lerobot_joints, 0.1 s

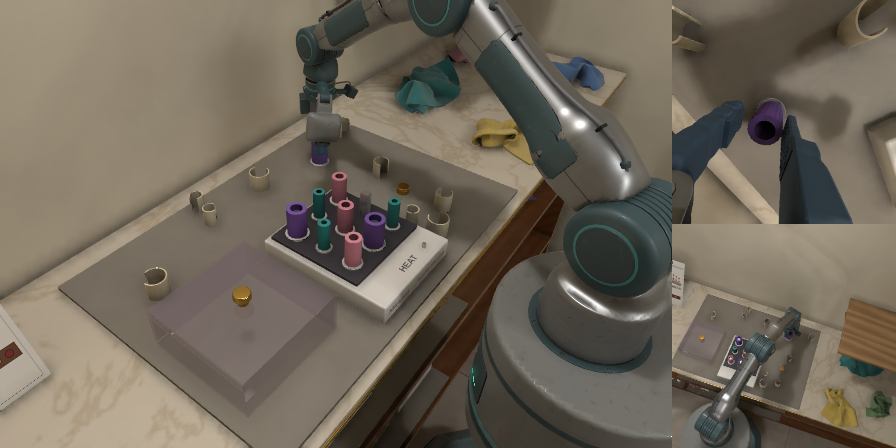R joints 35 53 71 0 55 -59, 591 -392 60, 0 0 -100, -42 91 -1, 49. Torso joints 151. Camera 239 601 727, 23 -73 -65, -95 -31 1
{"j1.pos": 34.9, "j2.pos": 53.0, "j3.pos": 71.5, "j4.pos": -0.1, "j5.pos": 55.0, "j6.pos": -59.5, "grip.pos": 55, "t1.pos": 150.8}

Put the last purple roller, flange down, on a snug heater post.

{"j1.pos": 34.9, "j2.pos": 53.1, "j3.pos": 71.2, "j4.pos": -0.1, "j5.pos": 55.3, "j6.pos": -59.5, "grip.pos": 10, "t1.pos": 150.8}
